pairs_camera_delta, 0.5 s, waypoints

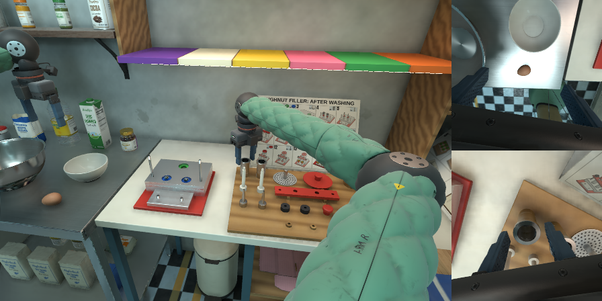R 74 32 891, -1 87 49, 85 -25 46, 54. L -557 -95 737, -1 87 49, 95 16 -28, 110. Base. Camera 551, 1 -87 -49

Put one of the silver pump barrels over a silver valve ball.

R: position x=+0 y=+11 z=+6 grip=-1 | L: position x=+0 y=+0 z=+0 rotation rx=+0.1 ry=+0.0 rz=+0.0 | base forward=+0 left=+0 turn_left=+0.0
